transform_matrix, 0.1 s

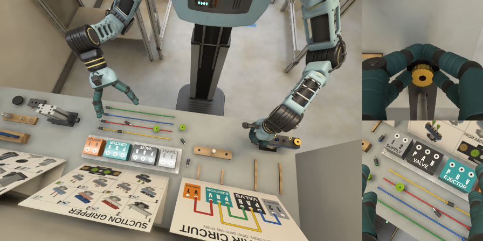R 447 -302 286, 58 34 -74, 50 -87 0, 112, tips 19 -66 131, 19 66 131, -19 66 131, -19 -66 131. L 427 243 107, -1 0 -100, -100 0 1, 0, tips 19 4 129, 19 -5 130, -19 -19 130, -19 19 130. Base. Camera 649 -21 803, -33 -9 -94, -16 99 -4
right matrix: 0.641 0.501 0.581 0.447 0.370 -0.866 0.338 -0.302 0.672 -0.002 -0.740 0.286; gripper: 0.112; thumb: 0.019 -0.066 0.131; index: 0.019 0.066 0.131; middle: -0.019 0.066 0.131; ring: -0.019 -0.066 0.131
left matrix: 0.003 -1.000 -0.007 0.427 -1.000 -0.003 0.002 0.243 -0.002 0.007 -1.000 0.107; gripper: 0.000; thumb: 0.019 0.004 0.129; index: 0.019 -0.005 0.130; middle: -0.019 -0.019 0.130; ring: -0.019 0.019 0.130
base: 0.000 0.000 0.000

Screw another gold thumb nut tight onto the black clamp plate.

left matrix: -0.239 -0.971 -0.015 0.423 -0.971 0.239 -0.001 0.244 0.004 0.014 -1.000 0.107; thumb: 0.019 -0.018 0.114; index: 0.019 0.028 0.104; middle: -0.019 0.018 0.108; ring: -0.019 -0.017 0.109
